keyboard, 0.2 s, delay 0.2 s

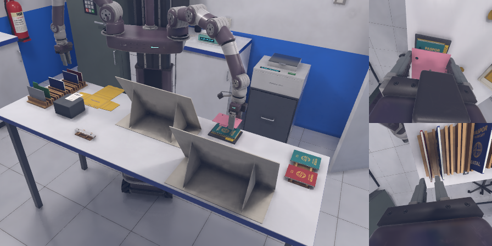R -721 776 1795, 8 100 -4, -47 0 -88, 24. L 278 826 1243, 0 100 0, -49 0 -87, 89. Base. Camera 915, 2 56 83, 100 -3 0

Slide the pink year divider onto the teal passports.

L> f5 x11
